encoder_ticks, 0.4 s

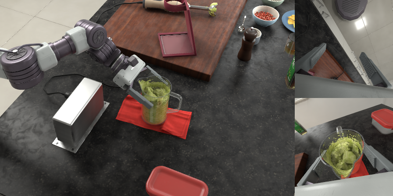R joints 113 53 -110 81 -70 -46 -23, 674 -564 119, 59 -66 -47, -75 -66 0, 97. L joints 159 -4 -133 87 -40 70 -173, 447 -14 242, 0 0 -100, 0 100 0, 104. Torso joints 615. Camera 325 -1323 1025, 26 62 -74, 93 -36 2
3332,2654,802,2967,1249,1529,1784,97,3854,2000,530,3043,1594,2846,81,104,615

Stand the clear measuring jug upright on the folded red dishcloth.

3330,2656,802,2974,1249,1522,1790,75,3854,2001,530,3045,1593,2845,82,104,615
